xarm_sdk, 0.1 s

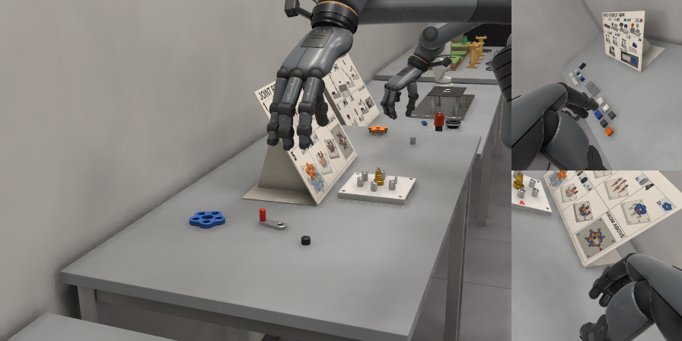R 436 -378 929, 0 -1 -100, 75 66 0, 33, tips 17 22 124, 26 72 125, 6 72 125, -13 40 67. L 348 698 1153, 0 0 -100, -15 -99 0, 96, tips 17 13 122, 29 -106 123, 6 -107 125, -18 -107 121. Camera 48 1517 1373, 39 -87 -31, -91 -40 -3
right.set_servo_cartesian([435.5, -378.4, 929.4, -179.9, 0.3, 131.2])
right.set_gripper_position(293)
right.move_thumb(16.5, 22.0, 123.8)
right.move_index(25.8, 71.6, 124.7)
right.move_middle(5.6, 71.6, 125.1)
right.move_ring(-13.1, 40.3, 66.8)
left.set_servo_cartesian([348.3, 698.4, 1153.5, -179.9, -0.1, -8.4])
left.set_gripper_position(850)
left.move_thumb(16.9, 12.7, 122.0)
left.move_index(29.1, -106.0, 123.5)
left.move_middle(5.6, -107.0, 124.6)
left.move_ring(-18.0, -107.0, 121.0)

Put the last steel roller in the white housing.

right.set_servo_cartesian([412.7, -418.0, 911.3, -179.5, -0.1, 134.2])
right.move_thumb(16.6, 21.9, 123.8)
right.move_index(25.4, 71.7, 124.6)
right.move_ring(-13.2, 40.6, 66.8)
left.set_servo_cartesian([348.4, 698.2, 1153.6, -179.9, -0.1, -8.4])
